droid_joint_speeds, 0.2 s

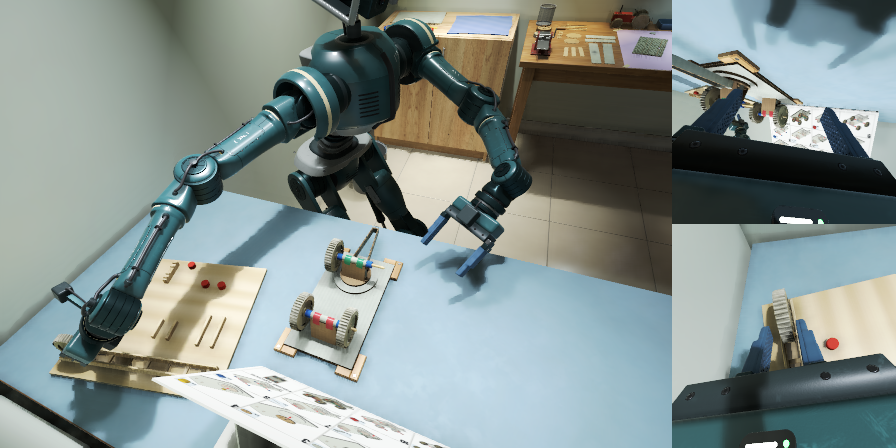R joints 16 87 -30 33 51 -83 -83, 87 -884 79, -63 -41 -66, -55 83 0, 31. L joints 78 -15 -78 38 116 -62 -66, 497 -250 83, -20 -76 -62, 97 -26 0, 100. Torso joints 325. Base. Camera 744 -764 712, -54 48 -69, 71 69 -9

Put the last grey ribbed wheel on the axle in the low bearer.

[-0.07, 0.00, -0.03, -0.04, 0.08, 0.07, 0.00, 0.72, 0.00, 0.01, 0.00, 0.01, 0.00, 0.00, 0.00, 0.09, 0.000, 0.000, 0.000, 0.00]
